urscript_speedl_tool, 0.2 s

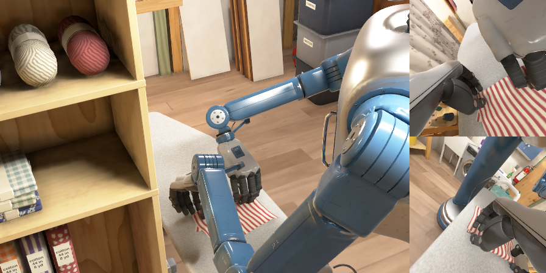R 91 1120 1374, 3 100 -5, 51 -6 -86, 20, tips 21 46 176, 30 87 178, 6 88 178, -18 88 173, -39 91 155. L -70 1120 1295, 3 100 -4, 51 -5 -86, 21, tips 22 -45 177, 30 -87 178, 6 -87 178, -18 -88 172, -39 -91 155. Camera 2028, -3 54 84, 100 5 0

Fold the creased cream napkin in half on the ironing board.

speedl(in_tool([0.002, -0.030, -0.011, 0.00, 0.00, 0.00]), a=5) # right
rq_move(198) # right
set_thumb([0.000, -0.032, -0.001]) # right
set_index([0.000, 0.030, 0.000]) # right
set_middle([0.000, 0.028, 0.002]) # right
set_ring([0.000, 0.029, 0.000]) # right
set_little([0.000, 0.032, 0.000]) # right
speedl(in_tool([0.004, -0.042, -0.017, 0.00, 0.00, 0.00]), a=5) # left
rq_move(200) # left
set_thumb([-0.003, 0.030, 0.001]) # left
set_index([0.000, -0.028, -0.001]) # left
set_middle([0.000, -0.029, 0.001]) # left
set_ring([0.000, -0.029, 0.000]) # left
set_little([0.000, -0.027, 0.000]) # left
